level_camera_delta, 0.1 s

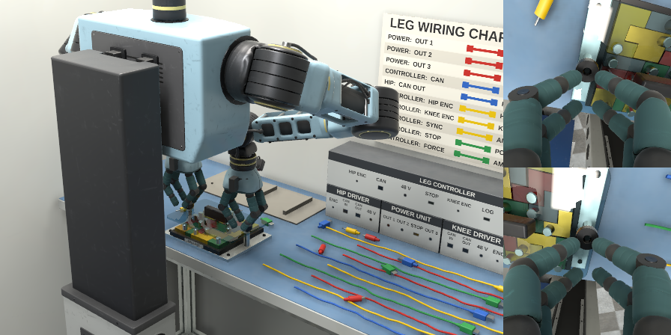R -14 708 1466, 0 100 0, 88 0 -47, 11, tips 19 -15 130, 19 13 130, -19 13 130, -19 -13 130. L -158 708 1586, 0 100 0, 88 0 -47, 12, tips 18 15 130, 19 -13 130, -19 -13 130, -19 14 130. Base. Camera 787, 0 37 93, 100 -1 0

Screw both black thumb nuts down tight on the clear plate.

R502499499501484500489t500506498i500491497m500491497r500509497 L502500499500484500488t500494498i500510496m500510496r500490496 B500500500
